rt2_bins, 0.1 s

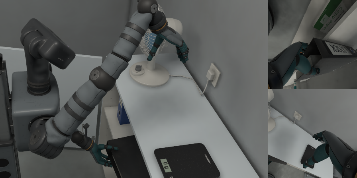R 483 -33 736, 0 0 -100, 100 0 0, 96, tips 15 -12 123, 21 106 124, 4 106 125, -13 107 122, -28 104 102. L 407 122 40, 94 -34 0, 0 0 100, 74, tips 16 -5 125, 21 -94 125, 4 -94 126, -13 -94 121, -28 -91 109. Camera 35 -902 1340, 29 73 -62, 95 -27 13

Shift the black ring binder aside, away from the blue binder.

0 128 128 128 128 128 128 0 128 128 128 128 128 128 128 128 128 128 128 128 128 128 128 128 128 128 128 128 128 28 128 133 128 128 125 128 128 124 128 128 124 128 128 125 127
